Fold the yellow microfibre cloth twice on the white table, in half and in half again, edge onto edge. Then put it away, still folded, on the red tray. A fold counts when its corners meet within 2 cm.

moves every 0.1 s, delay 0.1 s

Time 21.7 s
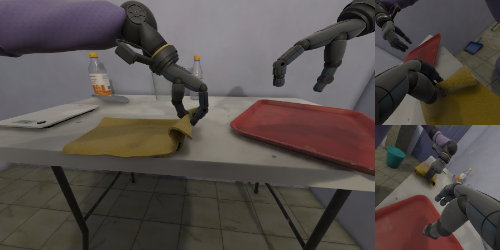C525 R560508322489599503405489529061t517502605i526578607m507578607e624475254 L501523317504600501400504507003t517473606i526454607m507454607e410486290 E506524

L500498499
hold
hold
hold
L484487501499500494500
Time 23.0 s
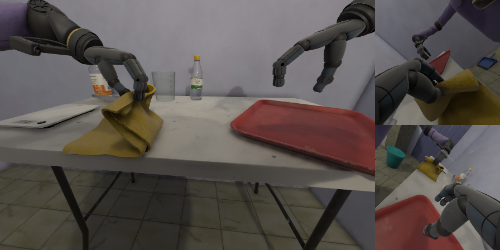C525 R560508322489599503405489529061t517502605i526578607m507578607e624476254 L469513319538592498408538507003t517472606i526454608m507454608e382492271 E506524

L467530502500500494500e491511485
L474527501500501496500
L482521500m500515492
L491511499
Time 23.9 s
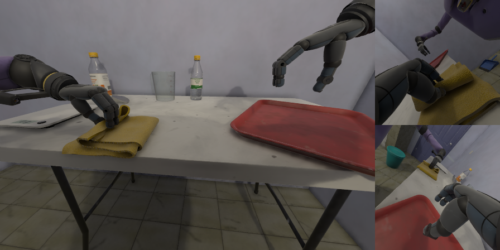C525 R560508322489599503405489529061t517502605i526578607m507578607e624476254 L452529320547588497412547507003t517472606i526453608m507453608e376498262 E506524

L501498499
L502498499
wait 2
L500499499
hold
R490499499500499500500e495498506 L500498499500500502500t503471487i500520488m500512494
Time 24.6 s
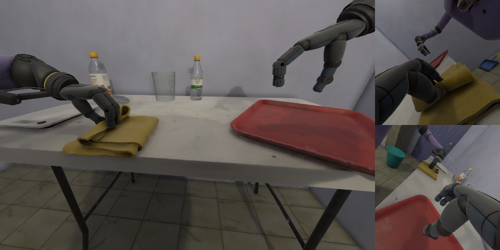C525 R560508322489599503405489529061t517502605i526578607m507578607e624476254 L453529320547588497412547507003t517472606i526453608m507453608e377498262 E506524

R472500499500498500500e489498514 L499497499501500506500t501488496i500503495m500498498
R457501498500497500500e483499520 L498496499501500510500t500510500i500484499m500483499
R452502497500496501500e479501523 L498496500501500513500t499518500i500478499m500479499
R451501497501496501500e477500523 L497495500501500516500t500521500i500479499m500482499
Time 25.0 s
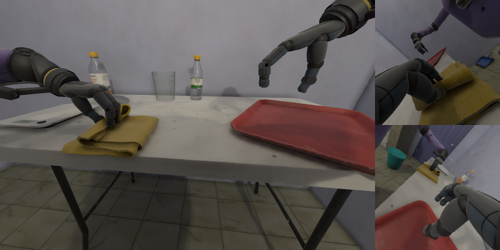C525 R550508322489599503404489526061t517502605i526578607m507578607e620474258 L452528320539592497408539507008t517472605i526448607m507448607e376496263 E506524

R450502497501497501500e474501523 L495496499501500518500t500513500i500488499m500489499
R450501497500497501500e471501523 L492496499502500518500t500504500i500496500m500496500
R450502497500496501500e469501523 L488497499502500518500
R450502498501496501500 L484497500501500514500i500501500m500501500
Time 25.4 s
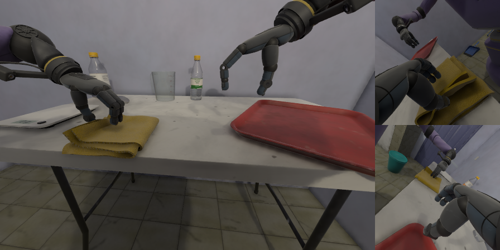C525 R527510321488599503403488521061t517502605i526578607m507578607e609475268 L449528320514599499401514507046t517491606i526429606m507429606e377490266 E506524

R451501498501497500500 L481496501t500499500
R451501497500497500500 L479492501
R450501497500496501500e461501517 L477484501500499500500
R451502498500496501500e459501515 L480473501500497501500
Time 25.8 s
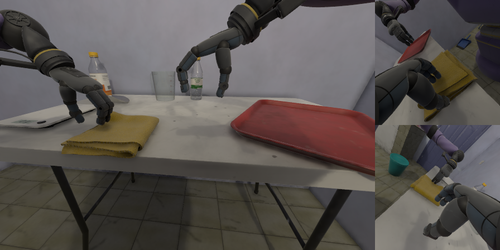C525 R505511320487599502402487515061t517502605i526578607m507578607e594474277 L441526321502600500400502507044t517490606i526430606m507430606e376487265 E506524

R451503498501495501500e457504513 L486462500500493501500
R452507498501495501500e456507510 L492459500500491501500
R455513498e457509507 L495463500500492501500
R462518499e462512503 L497474499500495501500
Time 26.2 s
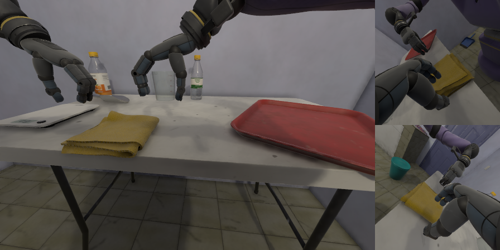C525 R483513320486599501401486508061t517502605i526578607m507578607e575475282 L434512322501600500400501498044t517490606i526430606m507430606e373481263 E506524

R471521500e470514501 L499488499
R483517500e480511500
R494508500 L501499499500500500500
hold
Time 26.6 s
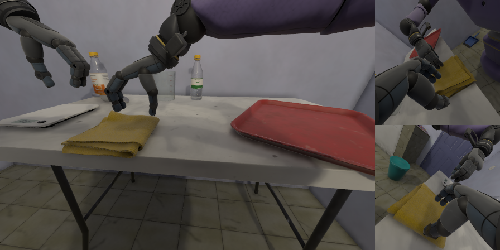C525 R470522320486599501401486507061t517502605i526578607m507578607e562479283 L432505322500600500400500493044t517490606i526430606m507430606e372479263 E506524

hold
hold
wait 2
R502498498
hold
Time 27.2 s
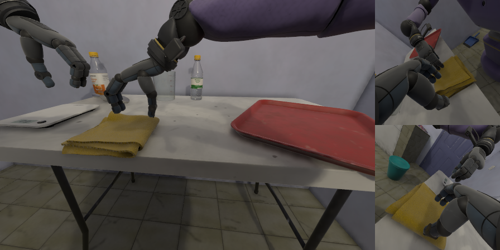C525 R469522320486599502401486507061t517502605i526578607m507578607e562480283 L432506322500600500400500493044t517490606i526430606m507430606e372479262 E506524

R502498499
hold
hold
L498499501500493500500t500495500i500505500m500505500
L495500504500487500500
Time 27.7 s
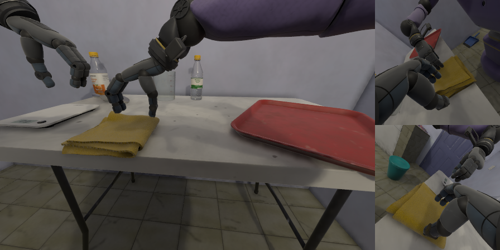C525 R470522320486599502401486507061t517502605i526578607m507578607e563480283 L432506322500600500400500493044t517490606i526430606m507430606e372479263 E506524

L493500505501484500500t500499500i500501500m500501500
L492500505501483500500t500492499i500505499m500502500
L492500505500483500500t500500499i500501500m500501500
L493501506500483500500t500493499i500506499m500503500
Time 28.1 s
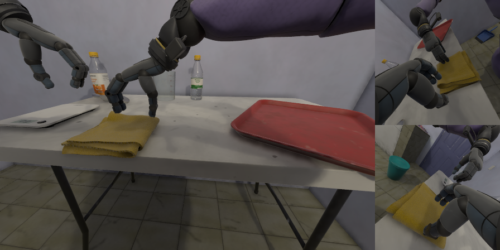C525 R470522320486599502401486507061t517502605i526578607m507578607e563480283 L429506324500600501404500471036t517485606i526434606m507434606e369479259 E506524

L493501506500483500500t500502500i500500501m500500501
L492500505500483500500i500499500m500499500e496496494
L492500505500483501500
L493500506500483501500
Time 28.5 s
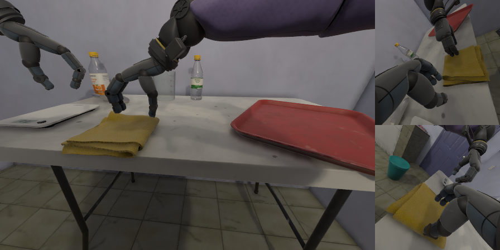C525 R470522320486599502401486507061t517502605i526578607m507578607e563480283 L426507327501600500415501447032t517483605i526436607m507436607e367478255 E506524

L494501506501483500500
L493501505501483500500
L492500505500483500500
L492500506500483500500
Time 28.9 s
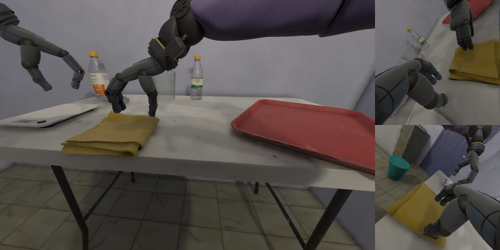C525 R470522320486599502401486507061t517502605i526578607m507578607e563480283 L422508330500600501432501427034t517485605i526435606m507435606e366477252 E506524

L493501506500483500500
L493501505500483500500
L493500504500484501500
L494500504500486501500
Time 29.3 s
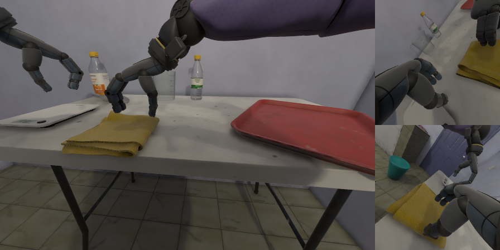C525 R470522320486599502401486507061t517502605i526578607m507578607e563480283 L419509333501600500453500412034t517485605i526435606m507435606e365477252 E506524

L498499502501492500500
L500499500
L500498499500500500500
hold
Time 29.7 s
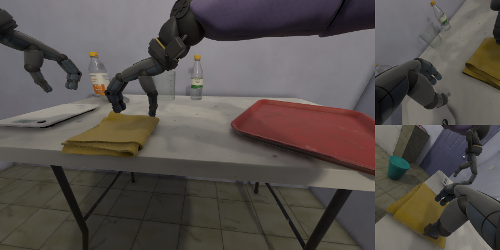C525 R470522320486599502401486507061t517502605i526578607m507578607e563480283 L417509334500600501465501406034t517485605i526435606m507435606e365477251 E506524

R504498498 L504499499
R521497497 L518501501500496500500t500495500i500504500m500502500
R540496497 L533504502500491500500t500498500i500502500
R545496497 L543506504500488501500t500493499i500505499m500503499e519505530
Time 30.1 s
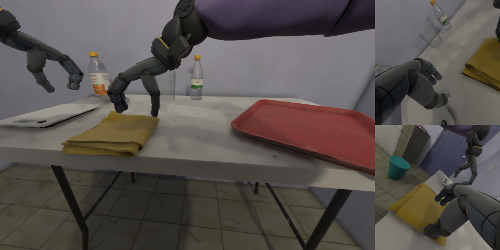C525 R474522320486599502401486507061t517502605i526578607m507578607e567480283 L420510335501600500468501405033t517484605i526435606m507435606e367478254 E506524

R537496497 L546507504500487501500t500500501i500501500m500500501e524505534
R521497498 L545508504501487500500m500500501e526507534
L541512503500488500500t500503501m500499501
L531521502500493500500
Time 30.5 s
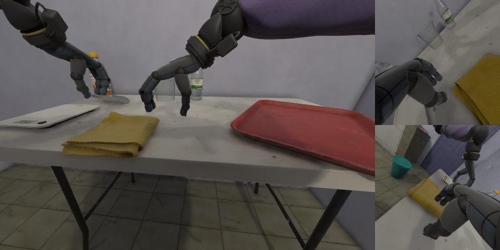C525 R489521319486599502401486508061t517502605i526578607m507578607e580480281 L439514337500600501486500401028t517481606i526437606m507437606e375480267 E506524

L521529500
R500499498 L511528499
L504521499
L501511498
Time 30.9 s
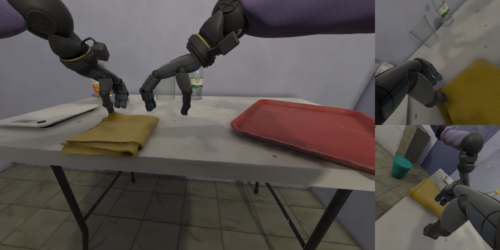C525 R489521319486599502401486507061t517502605i526578607m507578607e580480281 L448525338500600500492500400029t517483606i526437607m507437607e382486273 E506524

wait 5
L501498499
R500498499
hold
hold
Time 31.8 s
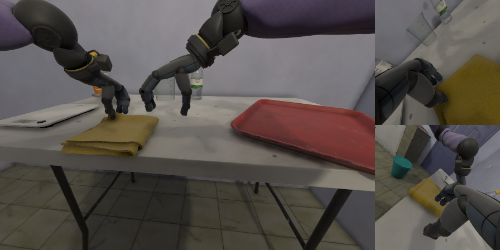C525 R488521319486599502401486507061t517502605i526578607m507578607e580480281 L449528338500600500492500400030t517483606i526437607m507437607e382487273 E506524

hold
L500501500496500500500t500493500i500505500m500505500
L500502500493500500500
L501501498495500500500i500505500m500505500
L501499495t500495500i500505500m500505500
